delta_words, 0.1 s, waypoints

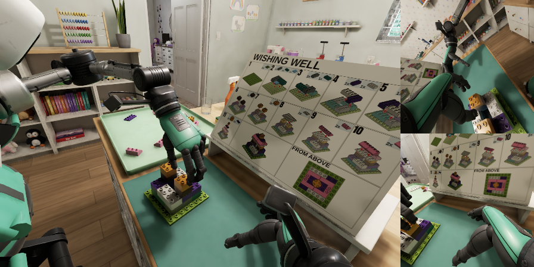R 109 329 233, -49 72 50, 72 0 70, 96, tips 15 -12 123, 21 106 124, 4 106 125, -13 107 122, -28 104 102. L -31 282 328, 5 100 3, -70 1 72, 52, tips 15 -14 124, 23 -80 126, 7 -80 125, -10 -40 66, -22 -39 59. Camera 393, 2 48 88, 100 -4 0

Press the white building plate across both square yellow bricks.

R right 0 tipright 1 L left 6 up 13 away 28 tipnear 2 ccw 11 tipleft 2 open 23t500512500i500488500m500488500r500500500l500500500
